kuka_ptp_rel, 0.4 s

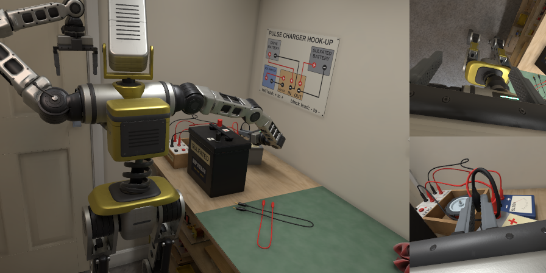R joints 16 79 -89 33 61 90 48, 320 -660 179, 94 34 -8, 34 -94 0, 11. L joints 141 41 -84 117 144 -105 85, 231 131 517, 0 0 -100, 0 -100 0, 110. Torso joints 476. Base. Camera -1015 283 754, 82 -45 -35, -45 -89 7

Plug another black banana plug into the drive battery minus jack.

R: PTP_REL {A1 -0.05, A2 -0.58, A3 0.04, A4 -0.89, A5 -0.11, A6 0.35, A7 0.31}
R: GRIP(0.3)
